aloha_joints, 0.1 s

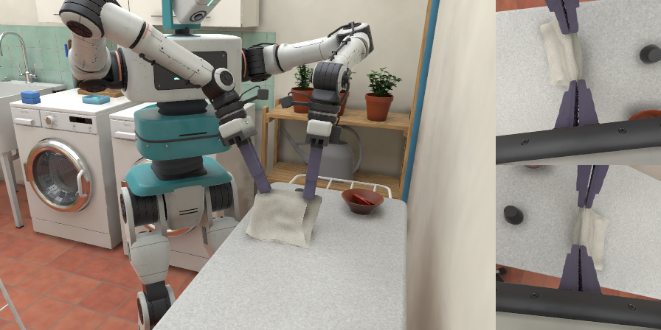R joints 120 7 -119 111 -102 46 58, 449 68 970, 42 27 -87, 77 -62 18, 2. L joints 110 37 -114 94 107 -66 102, 515 148 967, 9 -18 -98, -77 61 -19, 3. Torso joints 374. Camera 1225 -338 1345, -85 40 -35, 42 91 1
[1.916, 0.654, -1.984, 1.647, 1.875, -1.159, 1.788, 0.02, 2.102, 0.116, -2.084, 1.939, -1.774, 0.811, 1.008, 0.01, 0.374]

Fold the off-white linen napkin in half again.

[1.895, 0.637, -2.012, 1.631, 1.894, -1.238, 1.782, 0.04, 2.032, 0.123, -2.071, 1.945, -1.793, 0.759, 1.052, 0.00, 0.373]
